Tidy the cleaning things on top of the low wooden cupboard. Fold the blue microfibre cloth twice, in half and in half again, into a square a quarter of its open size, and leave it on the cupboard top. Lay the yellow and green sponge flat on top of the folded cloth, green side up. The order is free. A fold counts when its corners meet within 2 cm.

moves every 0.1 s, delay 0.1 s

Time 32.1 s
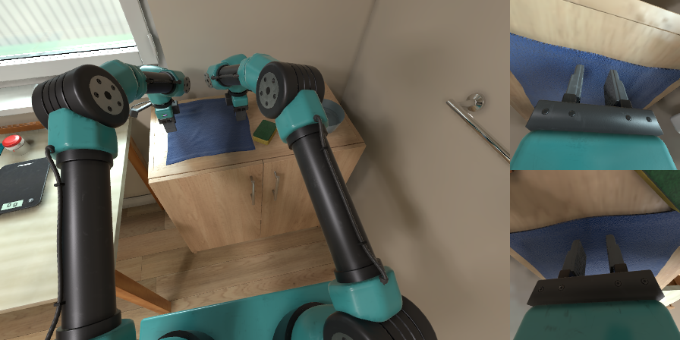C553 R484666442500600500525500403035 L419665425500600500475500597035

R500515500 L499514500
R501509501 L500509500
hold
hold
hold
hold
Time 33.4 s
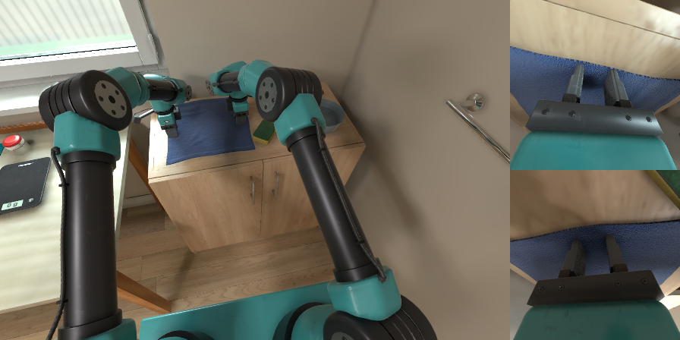C553 R484671442500600500525500403035 L419670425500600500475500597035

R500503499
R500503500500500500495 L500503500500500500495
hold
R500503499500500499495 L500503500500500500495
hold
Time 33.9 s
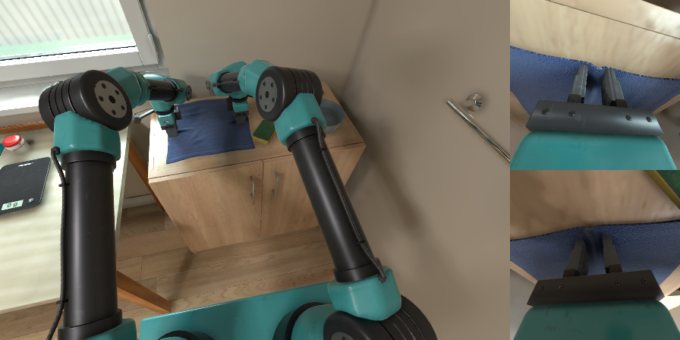C553 R484671442500600501525501403026 L419670425500600500475500597026

R500503499499500500495 L500502500500500500495
L500503500
R500503500500500500495 L500503500500500500495
hold
R500504499499500500497 L500503500500500500496
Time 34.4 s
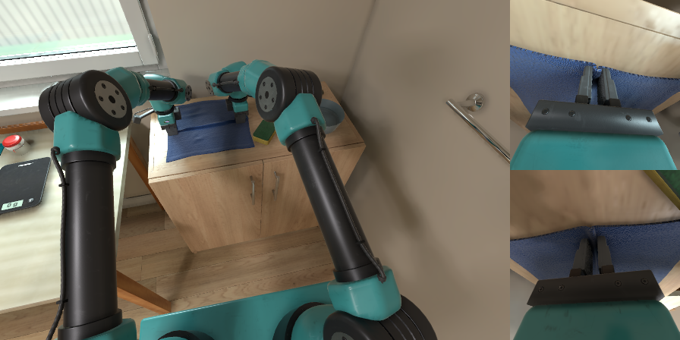C553 R484671442500600501525500403012 L419670425500600501475499597012

R500503499
R500503499500500500497 L500503500499500500497
hold
R500503500
hold
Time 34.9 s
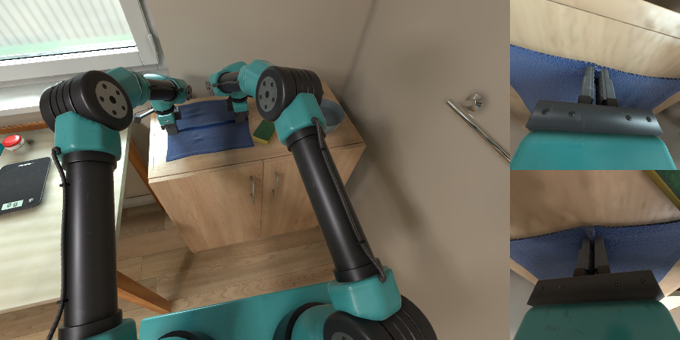C553 R484671442500600501525501403005 L419670425500600500475500597008

R500503500499500500497
hold
hold
R498490494500500500505 L498490494
R496476489 L496476489
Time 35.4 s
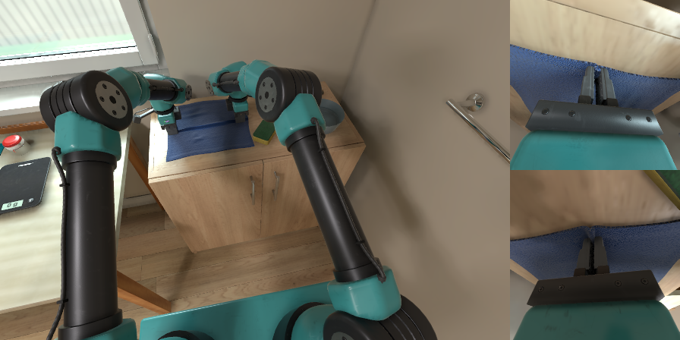C553 R484671442500600500525500403004 L419670425500600500475500597008

R496467486 L495468487501500500497
R497469485 L497469486
R500467478 L500467478
R504467470 L503466470
R506466464 L505466464
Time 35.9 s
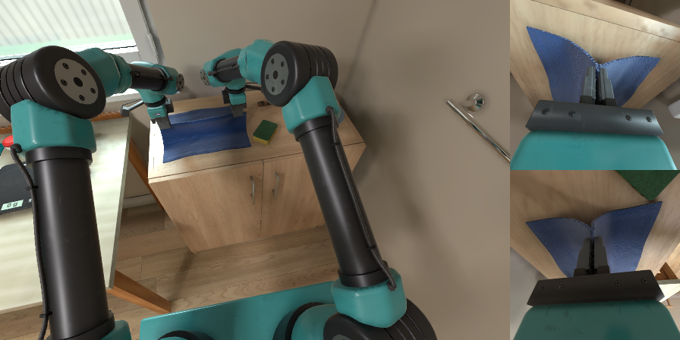C553 R483654432500600500525500403004 L418653415500600501475499597005

R506467462 L506467463499500500505
R507468462 L506468462
R507468462 L506468462
R508467461 L507466461
R507470465 L506470465
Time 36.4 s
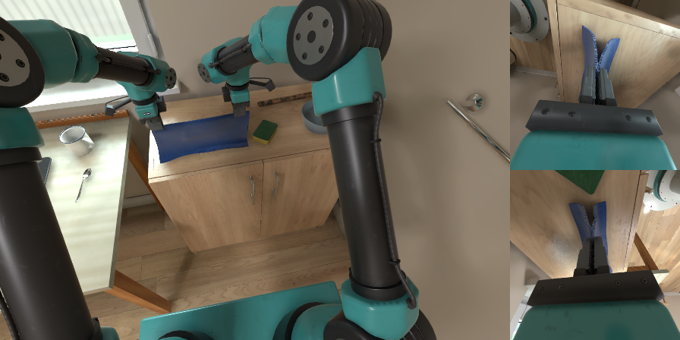C553 R486636412500600500525500403004 L421635394500600500475500597005

R503484479 L503484479
R499499495 L500499495
R495513513 L496513513
R493520526 L493520526
R491525534 L491525534
